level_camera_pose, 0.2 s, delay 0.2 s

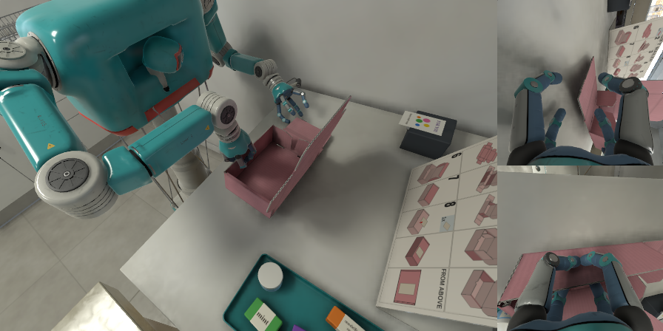R -72 515 457, 15 98 15, 97 -17 14, 2, tips 0 -8 119, 9 0 120, 0 8 119, -7 0 119. L 118 560 712, 49 45 -75, 76 -64 11, 72, tips 0 43 123, 43 0 123, 0 -43 123, -43 0 123. Base. Camera 605, -8 76 64, 99 11 0
R482629364515598515597483514002t500500500i500500500m500500500r500500500 L530640428549545425576436511072t500500500i500500500m500500500r500500500 B500500500

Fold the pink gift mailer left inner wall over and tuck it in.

R482629364515598515597483514000t500512491i476500482m500477482r522502482 L532640425548545425576436510073
